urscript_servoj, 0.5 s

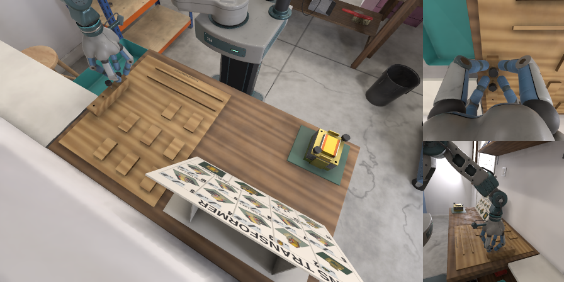R joints 68 -60 22 111 0 47 -53, 485 -207 82, 0 0 -100, 71 70 0, 33, tips 0 -26 157, 26 0 157, 0 26 157, -26 0 157. Torso joints 592. Base. Camera 758 335 617, -37 -21 -91, -51 86 1
servoj([1.1946, -1.0493, 0.3892, 1.9327, -0.0007, 0.8163, -0.9233])
rq_move(203)
set_thumb([0.000, -0.026, 0.157])
set_index([0.026, 0.000, 0.157])
set_middle([0.000, 0.026, 0.157])
set_ring([-0.026, 0.000, 0.157])
set_torso([0.592])
set_base([0.000, 0.000, 0.0000])

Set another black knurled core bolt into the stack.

servoj([1.1948, -1.0512, 0.3911, 1.9373, -0.0010, 0.8089, -0.9211])
rq_move(219)
set_thumb([0.000, -0.021, 0.157])
set_index([0.022, 0.000, 0.157])
set_middle([0.000, 0.021, 0.157])
set_ring([-0.021, 0.000, 0.157])
